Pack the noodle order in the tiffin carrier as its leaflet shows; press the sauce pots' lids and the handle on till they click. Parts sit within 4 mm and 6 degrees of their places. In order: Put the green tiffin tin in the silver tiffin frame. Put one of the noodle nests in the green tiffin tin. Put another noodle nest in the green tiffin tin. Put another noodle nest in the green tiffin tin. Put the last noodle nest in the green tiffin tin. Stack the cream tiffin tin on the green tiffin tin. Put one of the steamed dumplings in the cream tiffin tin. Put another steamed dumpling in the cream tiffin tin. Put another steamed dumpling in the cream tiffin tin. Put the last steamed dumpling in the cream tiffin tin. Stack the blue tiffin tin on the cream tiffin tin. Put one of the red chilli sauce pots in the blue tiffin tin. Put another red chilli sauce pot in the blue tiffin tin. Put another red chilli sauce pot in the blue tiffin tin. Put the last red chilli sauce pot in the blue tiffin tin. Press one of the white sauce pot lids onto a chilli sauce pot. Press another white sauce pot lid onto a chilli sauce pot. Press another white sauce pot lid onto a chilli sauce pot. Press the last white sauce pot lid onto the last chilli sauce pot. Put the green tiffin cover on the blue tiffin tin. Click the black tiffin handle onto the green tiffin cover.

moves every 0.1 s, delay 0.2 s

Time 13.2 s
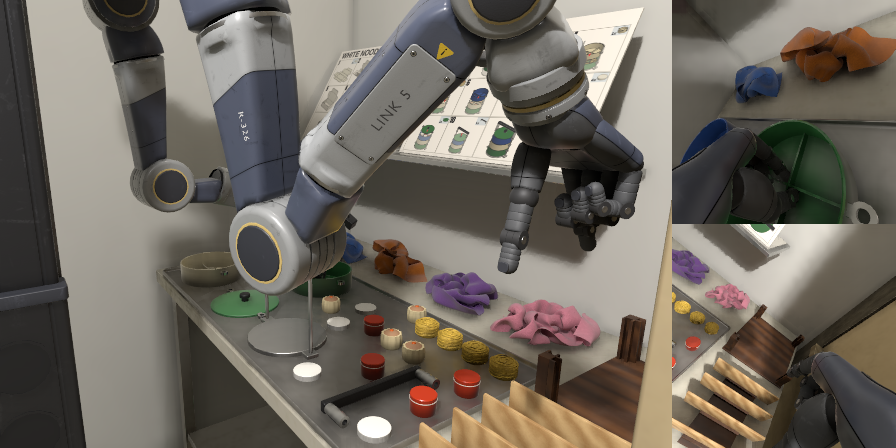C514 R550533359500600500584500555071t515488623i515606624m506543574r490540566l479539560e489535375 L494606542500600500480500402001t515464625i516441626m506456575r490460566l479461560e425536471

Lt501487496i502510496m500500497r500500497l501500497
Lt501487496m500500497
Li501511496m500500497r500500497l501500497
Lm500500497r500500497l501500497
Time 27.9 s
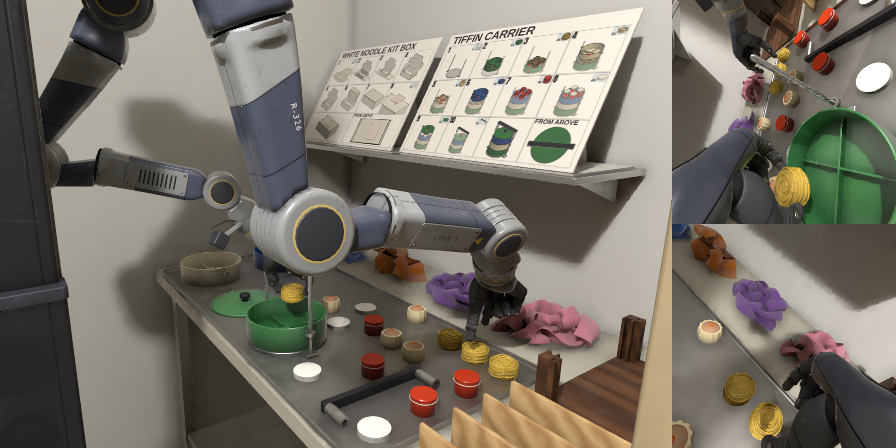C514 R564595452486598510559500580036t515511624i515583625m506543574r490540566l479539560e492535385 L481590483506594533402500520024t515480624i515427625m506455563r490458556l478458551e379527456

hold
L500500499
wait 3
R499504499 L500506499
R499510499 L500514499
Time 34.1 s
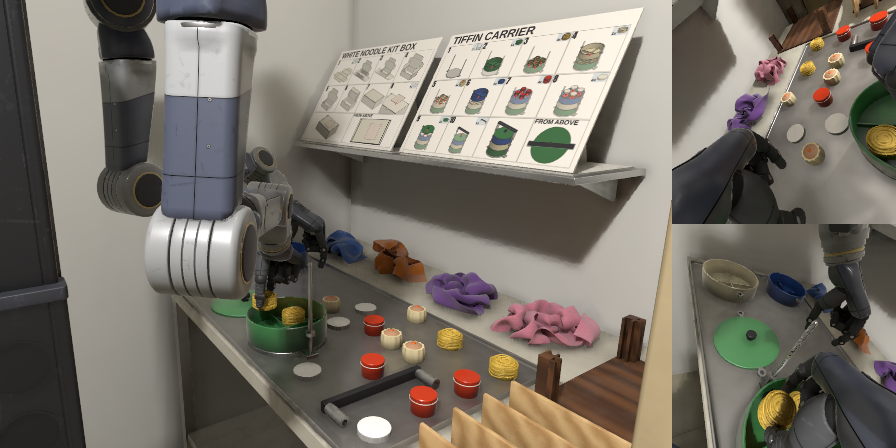C514 R469592475483598503520500598024t515520624i515573625m506545563r490542556l478542551e470537369 L487587516500600500402500520032t515486624i515421625m506457575r490460566l479461559e416537464

R500519499
R499511499
R499505499
hold
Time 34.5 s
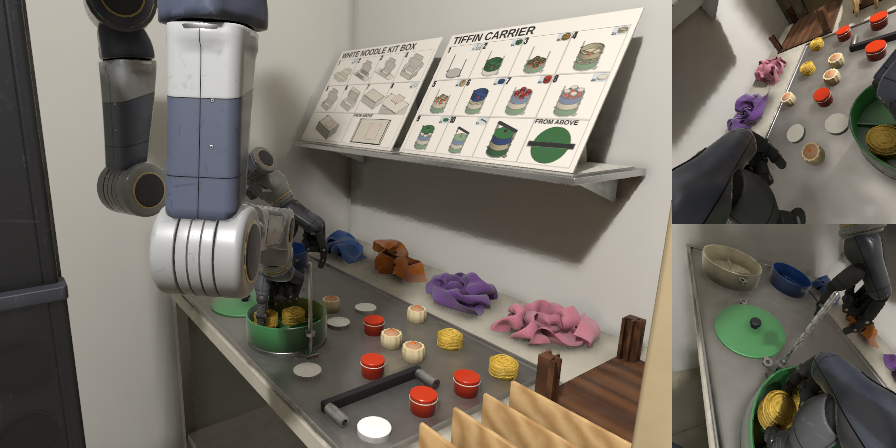C514 R470600475483598503520500598024t515520624i515573625m506545563r490542556l478542551e471537370 L487587516500600500402500520032t515486624i515421625m506457575r490460566l479461559e416537464

hold
Rt500510498i501489498r500501500 Lt500503500i500496500
Rt500503500i500496500
Rt500499500i500501500r500499500
Rt500498500i500502500r500499500
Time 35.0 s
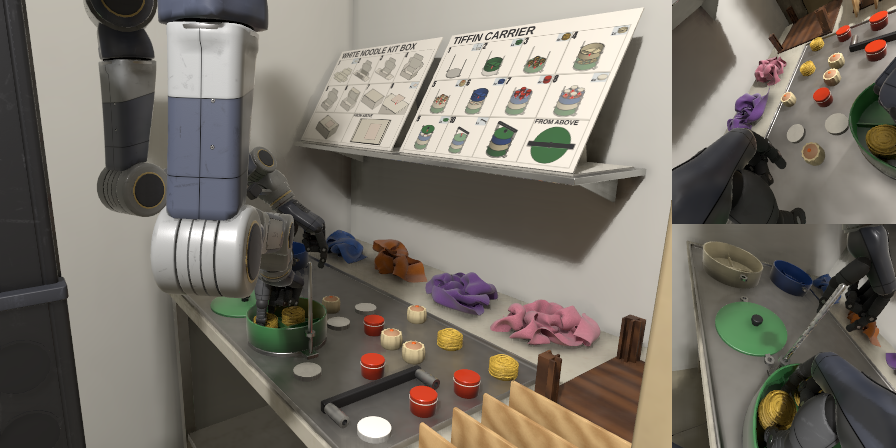C514 R469602475483598504520500598024t515520624i515573625m506545563r490542556l478542551e471537371 L487587516500600500402500520033t515486624i515420625m506457575r490460566l479461559e416537464

Rt500497500i500503500
Ri500503500
Rt500498500m500500501r500500501l500500501
Rt500498500m500499505r500500503
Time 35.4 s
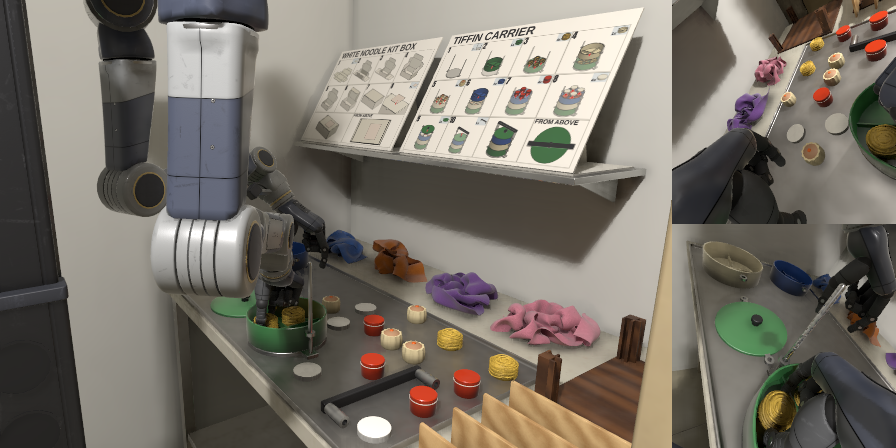C514 R469602475483598504520500598028t515517624i515576625m506545563r490542556l478542551e471537371 L487587516500600500402500520037t515488624i515417625m506457575r490460566l479461559e416537464

Ri500501500m500498507r500499503l501498505
Rm500499506
Rr500500502
Rr500500502
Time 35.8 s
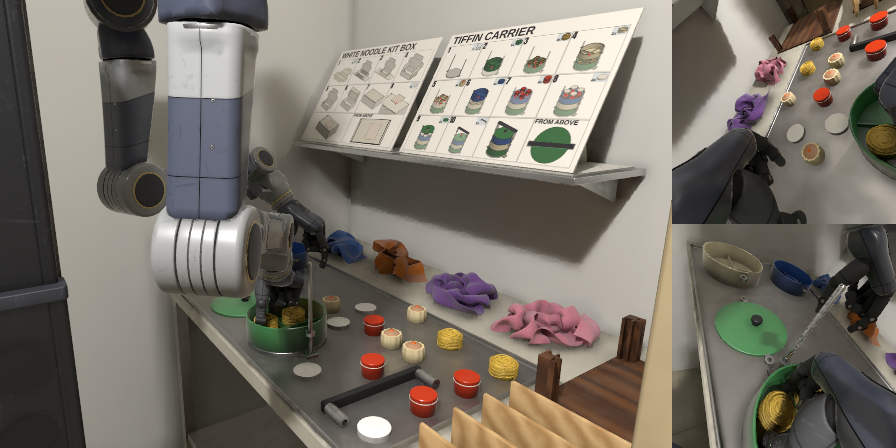C514 R469602475483598504520500598030t515515624i515578625m506544569r490541559l479540555e471537371 L487587516500600500402500520037t515489624i515417625m506457575r490460566l479461559e416537464

Rl500500501
R501495499t500498500r500500502
R503487500500500499500
R511478502500500498500t500499500m500500501r500500502l500500501
R520472504499500497500m500500502r500500502
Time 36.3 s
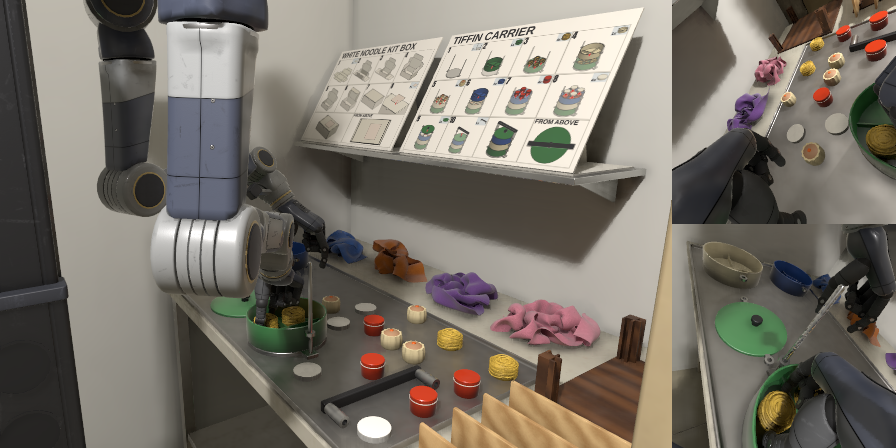C514 R470601475483598504520500598031t515515624i515579625m506544571r490541562l479540557e471537370 L487587516500600500402500520037t515489624i515417625m506457575r490460566l479461559e416537464

R529470507498501495500m500500503r500500502l500500501
R537470509498501494500r500500502l500500501
R540470510499501494500
R540471509499501494500m500500501l501500501 L501499498
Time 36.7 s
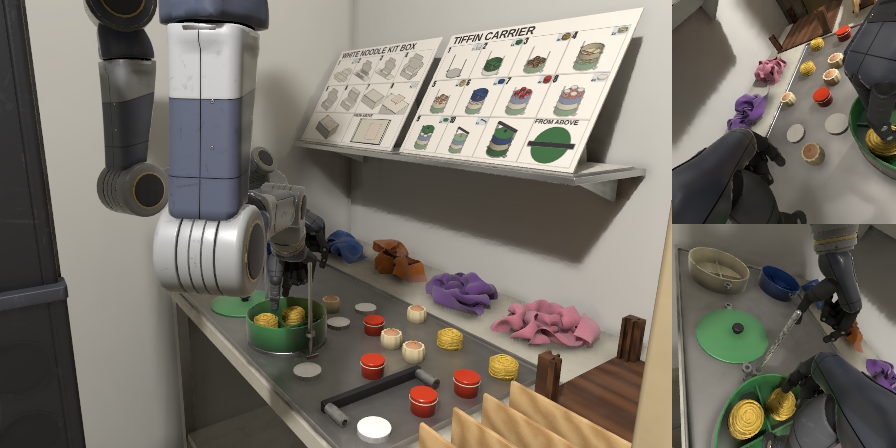C514 R478590477488599502521500598032t515514624i515579625m506544573r490541564l478540558e472537372 L487587516500600500402500520037t515489624i515417625m506457575r490460566l479461559e416537464

R540477504498501494500 L505499495500498500500
R540484498498501494500 L511500490499496500500
R540494488499501494500 L522500482497492500500
R541504480499501494500 L532499474496489499500
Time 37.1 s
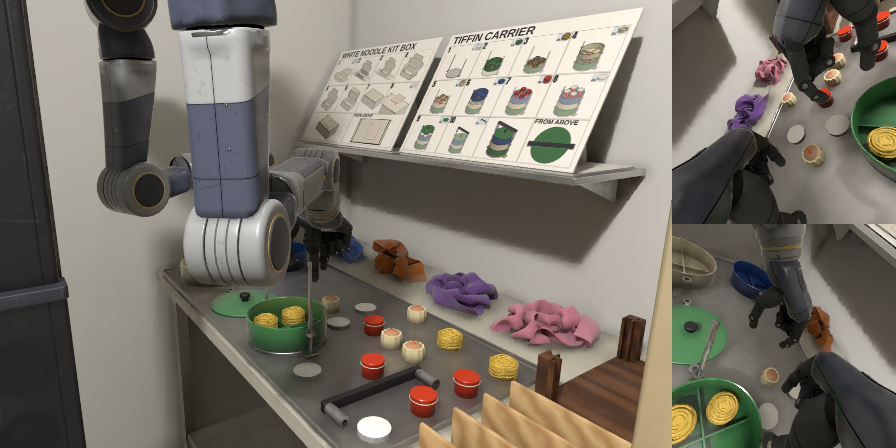C514 R497578481497600500523501597032t515514624i515579625m506544574r490541566l479540559e477537380 L488587516500600500402500519037t515489624i515417625m506457575r490460566l479461559e416537464

R541510475498501494500 L538499470496488499500
R541512473498501493500 L540499469496487499500
R541512473499501493500 L541499468496486499500
R541512474499501494500 L541500468496486498500
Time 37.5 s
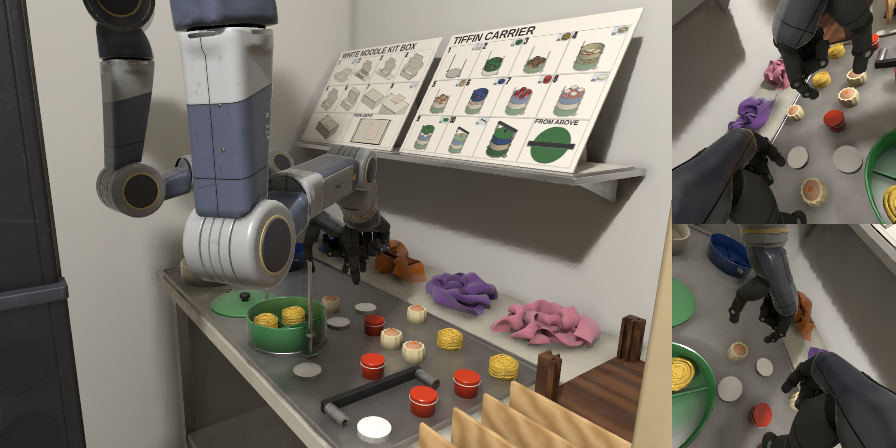C514 R516578473506600498524501597032t515514624i515579625m506544574r490541566l479540559e476537379 L501587505501600494400501504037t515489624i515417625m506457575r490460566l479461559e415537464

R541512474498501494500 L541502469495486498500
R541512474498501493500 L540504469495486499500
R541512474499501493500 L540506469496486499500
R541512474499501494500 L540507469496486498500
